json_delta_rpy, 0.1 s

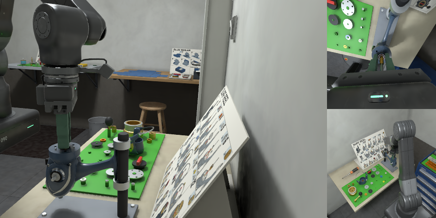R 476 -272 163, 0 0 -100, 36 -93 0, 21. Base. Camera 747 -768 373, -13 96 -25, 99 15 5

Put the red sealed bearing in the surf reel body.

{"arm": {"grip": 0.33}}
